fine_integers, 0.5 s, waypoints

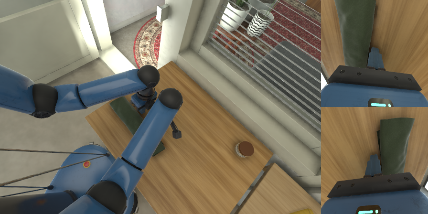R 472 -66 19, -14 0 -99, -99 0 14, 0. L 472 42 21, -13 0 -99, 99 0 -13, 0. Base. Camera 293 -200 679, 35 27 -90, 76 -65 9
47185,-6577,1931,21526,-21470,-1526,0,47208,4245,2057,-21476,-21548,1444,0,0,0,0

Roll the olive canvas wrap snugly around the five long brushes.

46187,-6514,1931,21549,-21481,-1530,0,46080,4156,1857,-21484,-21570,1448,0,0,31,2
